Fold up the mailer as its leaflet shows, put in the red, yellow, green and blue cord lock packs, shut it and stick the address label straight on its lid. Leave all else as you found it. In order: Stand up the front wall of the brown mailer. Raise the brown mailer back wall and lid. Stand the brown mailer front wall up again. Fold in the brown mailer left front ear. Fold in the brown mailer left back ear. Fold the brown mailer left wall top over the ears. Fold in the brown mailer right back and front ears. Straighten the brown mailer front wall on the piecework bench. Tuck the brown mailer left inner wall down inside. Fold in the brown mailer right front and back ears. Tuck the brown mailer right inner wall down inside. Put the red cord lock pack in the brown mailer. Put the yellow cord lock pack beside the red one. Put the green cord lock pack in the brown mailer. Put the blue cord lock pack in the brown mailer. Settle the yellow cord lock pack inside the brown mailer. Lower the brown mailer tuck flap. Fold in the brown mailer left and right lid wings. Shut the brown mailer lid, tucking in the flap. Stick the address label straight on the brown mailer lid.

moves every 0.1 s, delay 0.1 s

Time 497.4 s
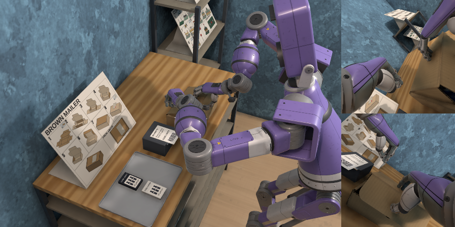C543 R540781571475596512413472541054t517522625i521591625m504591625r488588621e599708618 L505772557473592529524536410000t513452622i521450625m505449624r488449622e525727447

L493504520490509494500
L493505521490509493500
L493507522490509493500
L495510523491509494500
L498513524491509495500
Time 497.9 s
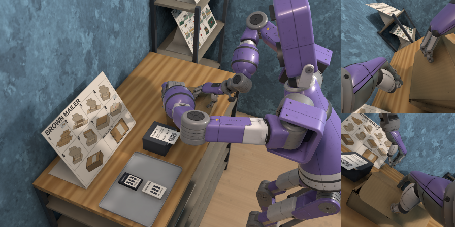C543 R540781571475596512413472541054t517522625i521591625m504591625r488588621e599708618 L501775568488598514510515402000t513452622i521450625m505449624r488449622e523715467

L500517524492508495500
L501519524493507496500
L502521518495505497500e511513534
L503523512497503498500
L502525506
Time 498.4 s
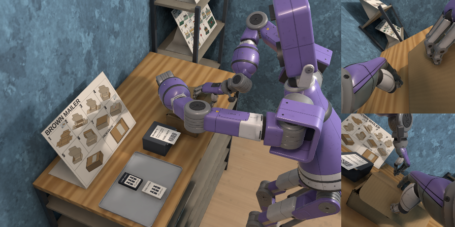C543 R540781571475596512413472541054t517522625i521591625m504591625r488588621e599708618 L502783579498600502497501400000t513452622i521450625m505449624r488449622e527724489

L502527502
L502518500
L503507500
hold
L500500499t507467479i497524487
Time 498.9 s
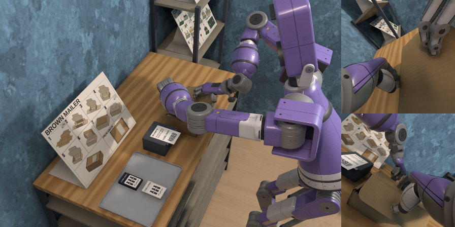C543 R540781571475596512413472541053t517522625i521591625m504591625r488588621e599707618 L503795582499600500495500400000t513452622i521450625m505449624r488449622e529730492

L500500499t506474485i498520490m500508496
Lt505481491i498516493m500506498
Lt504487495i498512495m500504499
R498499501499500498500 Lt504487494m500504498
R495495502499500497500 Lt504483492i499515493m500505497
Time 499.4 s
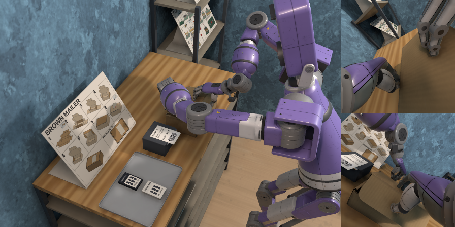C543 R540781571475596512413472541053t517522625i521591625m504591625r488588621e599707618 L503795581499600500496500400000t513453623i520448626m505448625r488449622e529730492

R492494504499501496500 Lt505478489i499518492m500507496
R492495504498501496500 Lt506474486i499520490m500508496
R492497504498500497500 Lt506471483i497522489m501509495
R493500504 Lt507469480i497524487m501510494
R494502503 Lt508467478i497525486m501511494
